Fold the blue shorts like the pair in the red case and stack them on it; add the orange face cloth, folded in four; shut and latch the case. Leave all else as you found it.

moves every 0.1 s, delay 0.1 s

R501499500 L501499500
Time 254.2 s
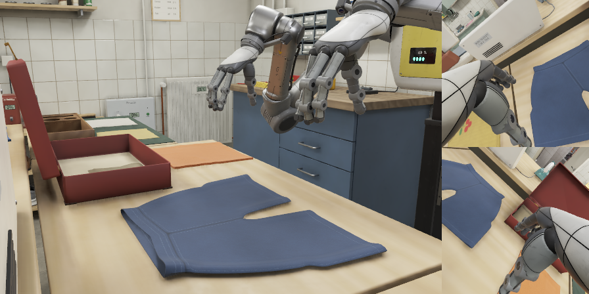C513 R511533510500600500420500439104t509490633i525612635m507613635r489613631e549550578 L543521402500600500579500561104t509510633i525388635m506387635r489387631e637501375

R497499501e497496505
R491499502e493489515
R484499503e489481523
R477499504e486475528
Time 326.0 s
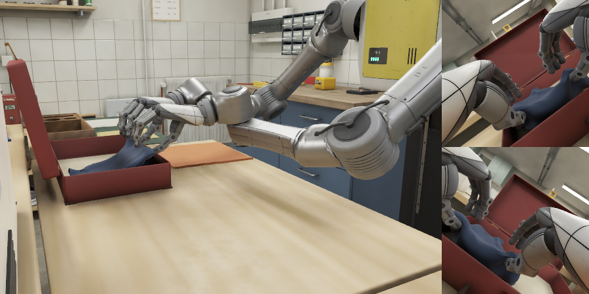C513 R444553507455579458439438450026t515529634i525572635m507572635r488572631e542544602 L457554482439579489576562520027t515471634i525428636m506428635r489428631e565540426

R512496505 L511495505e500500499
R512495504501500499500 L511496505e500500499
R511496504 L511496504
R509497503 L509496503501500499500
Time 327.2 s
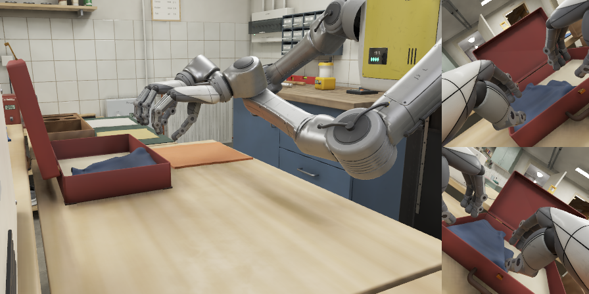C513 R455545516470589466429455445026t515530634i525571635m506572635r488572631e540528617 L469545488455589497586545524026t515471634i525428636m506428635r489428631e565541428

R509484513506500488500 L513484505505500488500
R509483513506500488500 L512484505506500488500
R509484513506500489500 L512485505505500489500e490488506
R507488509504500492500 L510488504504500492500e489486499
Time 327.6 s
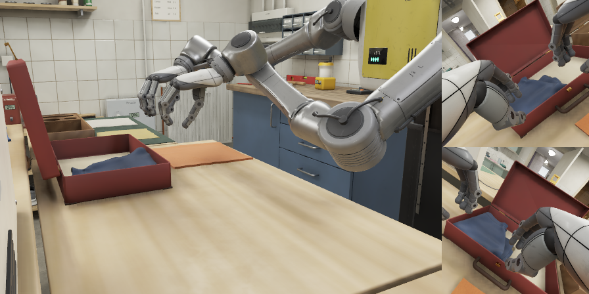C513 R459539523486595474423473442026t515530634i525571635m506572635r488572631e535510623 L475540491471596505592527527026t515471634i525428636m506428635r489428631e562538432

R505492505503500495500 L506491501502500495500e491488497
R503495502 L503496500e494494499
Le497497501
L502499500
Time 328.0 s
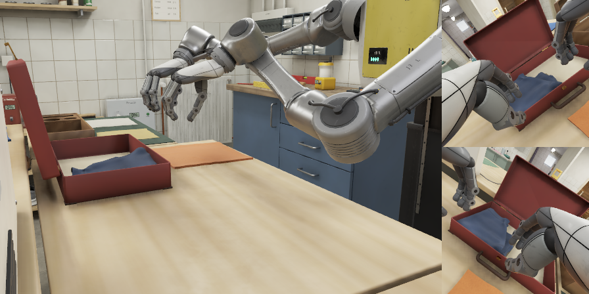C513 R460537525492597477421480442026t515530634i525571635m506572635r488572631e533501625 L477537492477597508594520528026t515471634i525428636m506428635r489428631e559534431

hold
R502499500t500498500i500502500m500502500r500502500 L502499500t500501500i500499500m500499500r500499500
R502501505500500499500t499495500i500505500m500505500r500505500 L503501504501499499500t499504500i500496500m500495500r500495500
R503502510501501499500t499492500i500508500m500508500r500508500 L504502509501498498500t499508500i500492500m500492500r500492500
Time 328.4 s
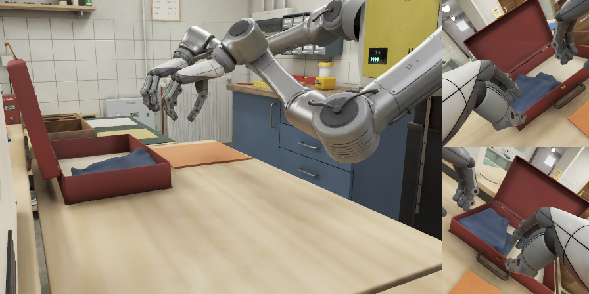C513 R460537525492597477421480441028t515528634i525573635m507573635r488574631e533501626 L477537492477597508594520528027t515471634i525427636m506428635r489427631e559534431

R505503517502502499500t498490500i500510500m500510500r500510500 L506503515500498498500t498510500i500490500m500490500r500490500e494493509
R507505521502502498500t498490500i500510500m500510500r500510500 L508504520500498498500t498510500i500490500m500489500r500490500e490488506
R507505524502502498500e512481513 L509505522500498497500m500493500e489486508
R507506526502502498500e513480513 L509506524500497496500e489486511
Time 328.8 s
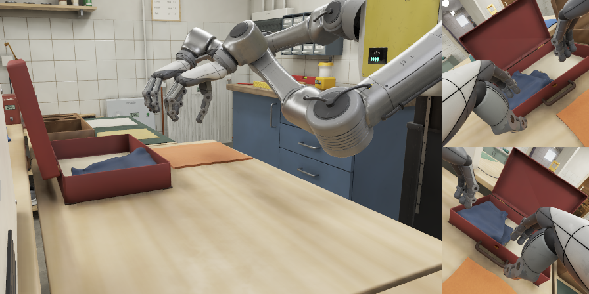C513 R462539533494598480420483443052t513517635i525585635m507585635r488586631e537497630 L480539499480598508594517531051t513483635i525415636m506415636r489415631e557532434

R508506527503502497500 L510506524500497496500e489485513
R508506527503503497500 L510506525501497496500e490485514
R508505526503503498500 L509505525501498497500e491485515
R508507527503502498500 L509506524501498497500e491485515
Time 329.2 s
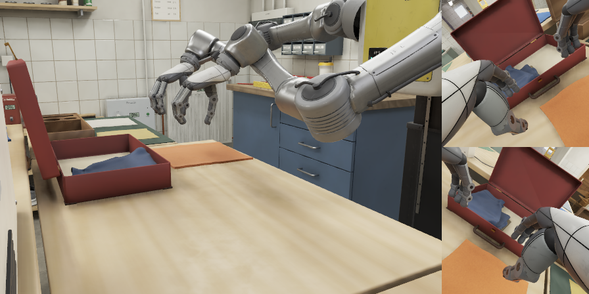C513 R465542545497599483417488446055t513515634i525586635m507587635r488587631e543488635 L483542510485599507593511535055t513485635i525414636m506413636r489413631e552526440

R508507526503502498500 L510508523501497496500e492486516
R508509525503503497500 L510510522500497496500e493487516
R508512523502502497500 L509511521500499497500e494488513
R509514521502501498500 L509513518501500498500e495489510
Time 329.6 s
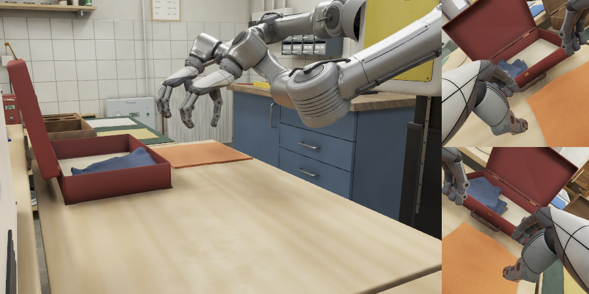C513 R468546557500599487415494448055t513515634i525586635m507587635r488587631e549479639 L487547521490599507592506539055t513485635i525414636m506413636r489413631e549520446

R509517519502500498500 L510516517502500498500e496491508
R510519517501500498500 L510518515502500498500e496491508
R509518515501500498500 L508517513501500498500e496491507
R508516513501500498500 L507514511501500498500e496490507
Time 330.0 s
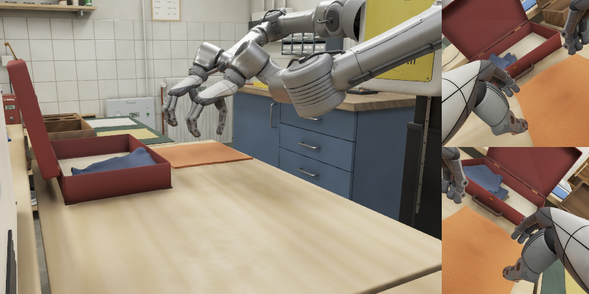C513 R471554565503599489414497448055t513515634i525586635m507587635r488587631e553476641 L491555528493599509592503539055t513485635i525414636m506413636r489413631e547516449

R507512509 L506511508e497492506
R505508506501500499500 L505507506e498494505
R504503503 Le499497503
L502500500
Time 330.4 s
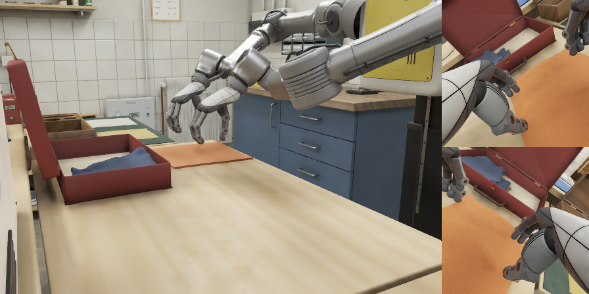C513 R473559569505599490414499448055t513515634i525586635m507587635r488587631e554476642 L493559532495599509592501539055t513485635i525414636m506413636r489413631e546513451

L501499499
R501499499
R501500500 L501499500
R501503500 L501502500
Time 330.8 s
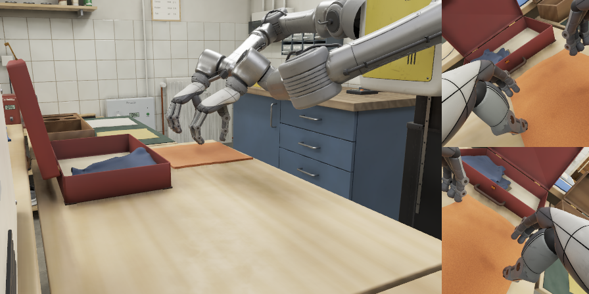C513 R474560569505599490414499448055t513515634i525586635m507587635r488587631e554476642 L492559532495599509592501539055t513485635i525414636m506413636r489413631e546513451

R501506500 L501506499
R501511500 L501508499
R501515500 L500509499
R501516500501501501500 L500512500
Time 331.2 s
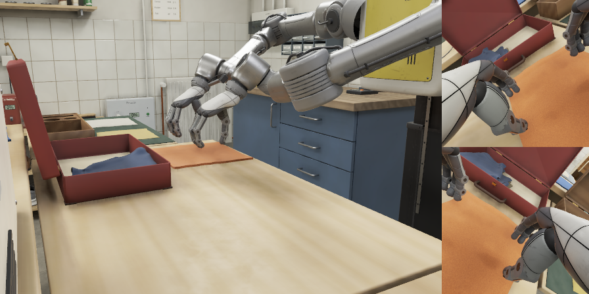C513 R473564569505599490414500448055t513515634i525586635m507587635r488587631e554480642 L492562532495599509592501539055t513485635i525414636m506413636r489413631e546514452

R501516500 L500514499500501499500
R501517500 L500511499
R501516499 L500507499
R501513500 L500504499
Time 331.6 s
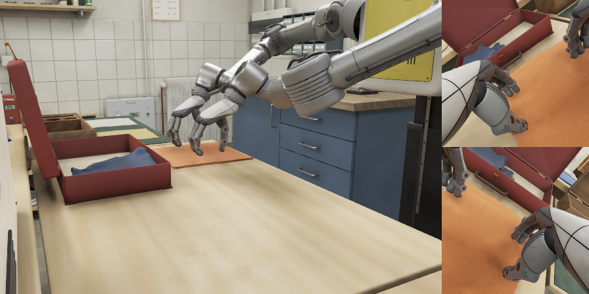C513 R473571570505599491414499449055t513515634i525586635m507587635r488587631e555489641 L492568532496599509592500538055t513485635i525414636m506413636r489413631e547516452

R501509500 L500502499
L501501499
R502504501t500501499
R502503501m500501501 L500501500
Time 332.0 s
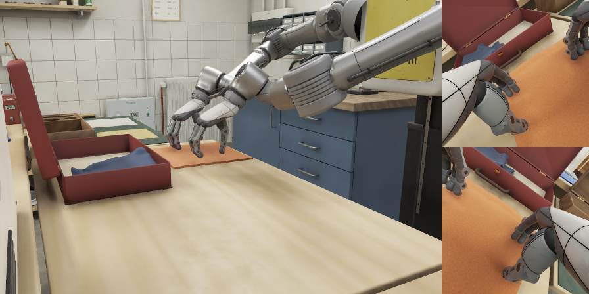C513 R473573569504600491414499449056t513514634i525586635m507586635r488587631e555492641 L492569532496599509592500538055t513485635i525414636m506413636r489413631e548517452

R502502501t500502499 L500502500
Rt500502500 L501502500
L501501500
R502501500m499502501 L501501499
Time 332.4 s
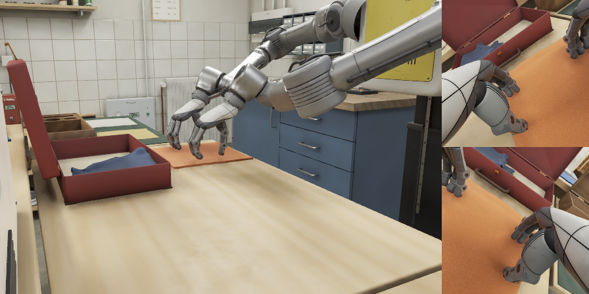C513 R473573570504599491414499449056t513515633i525586635m507586635r488587631e555492641 L491570532496599509592500538055t513485635i525414636m506413636r489413631e548517452

L501501499
hold
L501500500
Rt500501501m499502502
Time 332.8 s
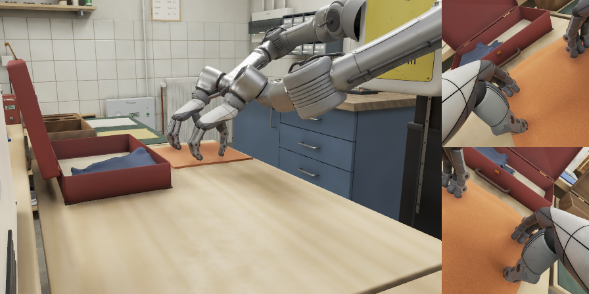C513 R473573570504599491414499449056t513515634i525586635m506586635r488587631e555492641 L491571532496599509592500538055t513485635i525414636m506413636r489413631e548518452

L501500499
L501501499
Rt500501500
Rm500502501
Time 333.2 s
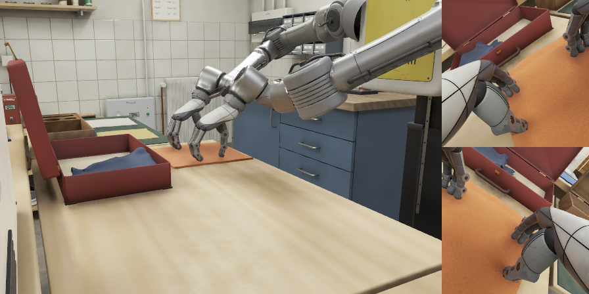C513 R473573569504599491414499449055t513515634i525586635m506586636r488587631e555492641 L492571532496599509592500538055t513485635i525414636m506413636r489413631e548518452

hold
Rm500503501
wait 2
Rm500503500 L501502500
L501506500
Rt500501499 L501505500
hold
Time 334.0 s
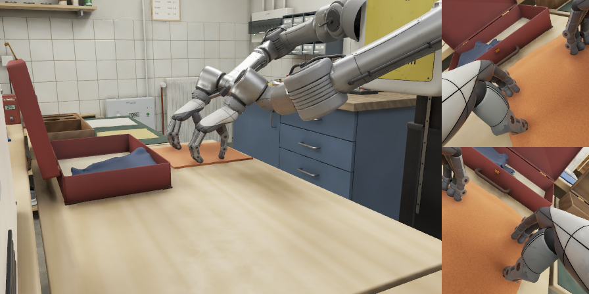C513 R473573570504599491414499449055t513515634i525586635m507587635r488587631e555492641 L491573532496599509592500538055t513485635i525414636m506414635r489413631e549519453

Lt500500499
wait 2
Rm499503501
Lm501499500
Rt500500501 L501501499
Rm500503502
Lm500499501
L501501500i500499499
Lt500500501
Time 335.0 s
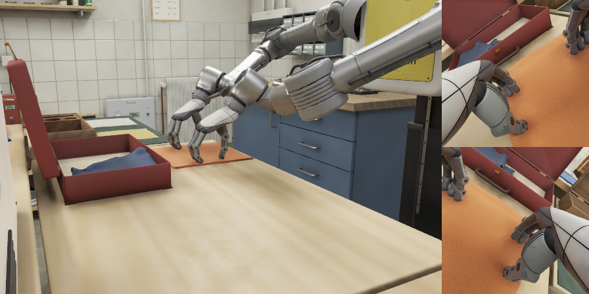C513 R473573570504600491414499449055t513515634i525586635m506587636r488587631e555492641 L492573532496599509592501539055t513485634i525414635m507414635r489413631e549519453

hold
R501502500
Rt500502500i500498500m500499500r500498500 Lt500498500i500502501m500501501r500502500
Rt501505500i500495500m500495500r500495500 Lt501495500i500505501m500505501r500505500
Rm500495500 Li500505500m500505500
Rt501505500i500495500m500495500r500495500 Lt501495500i500506500m500505500r500505500
Rt501505500i500495500m500495500r500495500 Lt501495500i500506500m500505500r500505500
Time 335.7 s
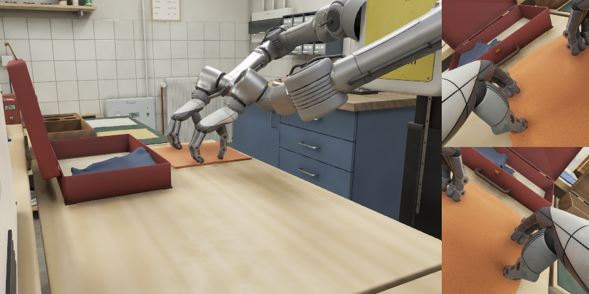C513 R473573569504599491414499449050t513518634i525583635m507584635r488583631e555492641 L491573532495599509592501539049t513482634i525417636m507416635r489417631e549519453

Ri500495500m500495500r500495500 Li500505500m500505500r500505500
Rt501505500i500495500m500495500r500495500 Lt501495500i500506500m500505500r500505500
Rt501505500i500495500m500495500r500495500 Lt501495500i500506500m500505500r500505500
Rt501506500i500495500m500496500r500495500 Lt501495500i500506500m500505501r500505500
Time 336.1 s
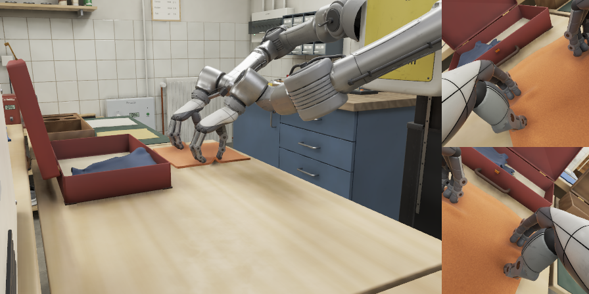C513 R473573570504599491414499449041t514521635i525577635m507578635r489577631e555492641 L491573532496599509592501538039t514478634i525423636m507422635r489423631e549519453

Rt501506500i500495500m500496501r500495500 Lt501495500i500507500m500504501r500505500
Rt501506500i500495500m500496501r500495500 Lt501494499i500507499m500505500r500505500
Rt501507499i500495500m500496500r500495500 Lt501494500i500507500m499505500r500505500
Rt501507500i500495500m500495500r500495500 Lt501495500i500506500m499505500r500505500
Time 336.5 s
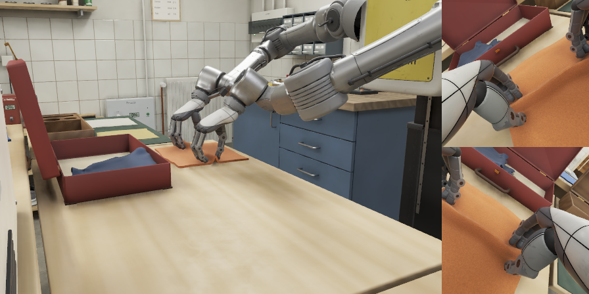C513 R473573570504599491414499449030t514526635i525571636m507573635r489571631e555492641 L491573532496599509592501538026t515472634i525432636m507427635r489429631e549519453

Rt501506500i500494500m500495500r500495500 Lt501496500i500505500m500505500r500505500
R502502501t501505500i500494500r500495500 Lt501495500i500507499m500505500r500505500
Rt501506500i500494500m500496501r500495500 Lt501495500i500506500m500504501r500505500
Rt501506500i500494500m500496501r500494500 Lt501495500i500506500m500504500r500505500
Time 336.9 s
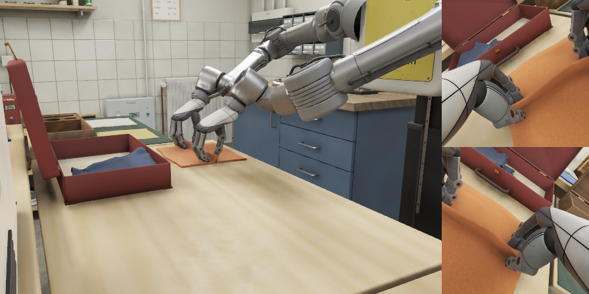C513 R473573570504599491414499449018t515532635i525564636m507567635r489565632e555492641 L491573532496599509592500538014t516467634i525439636m507434635r489436631e549519453

Rt501506499i500493499m500495500r500494500 Lt501494500i500506500m500505500r500505500
Rt501507499i500493499m500495500r500494500 Lt501494500i500507499m500505500r500506500
Ri500494499m500495500r500494500 Lt501493499m500504500r500506500
Rt501505500i500494499m499496500r500494499 Lt501497499m500505500r500506500
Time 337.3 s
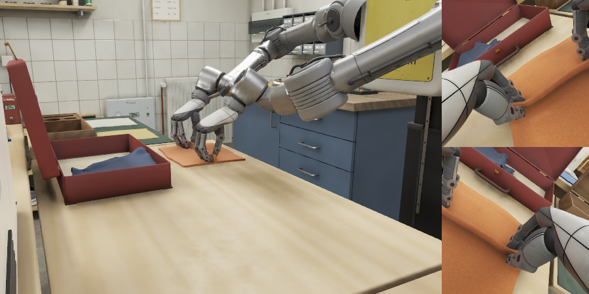C513 R473573570504599491414499449006t516537634i525557636m507561635r489558632e555492641 L491573532496599509592500538005t516463635i526444636m507439635r489442632e549519453

R502503500t500501500i499494499m499495500r500495499 Li499502499m500505500
Ri499497499m500495500 Lm500505500r500503499
R502502501t501504499m500499500 Lm500506500
Rt502520494i497491496m500497498 Lt501495499i499502499m500503500
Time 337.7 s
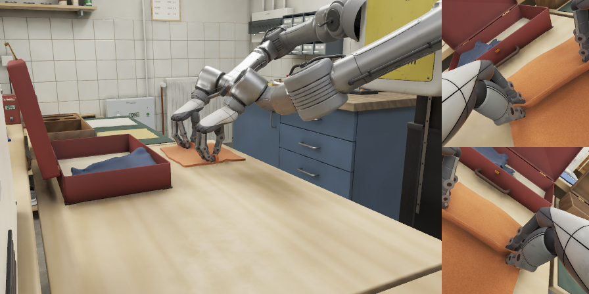C513 R473573569504599491414499449004t516536635i526555636m506557636r489553631e555492641 L491573532496599509592500538004t516465635i525447635m507444636r489448632e549519453

R503503501t504533487i495483493m499493496 L502501500t502480494i497510496m499504497
Rt506543479i494476489m499489494 Lt504465486i495517492m499508495
Rt506541479i496476488 Lt506456478i493522488m499511493
Rt506541479i498475488 L501501499t506457479
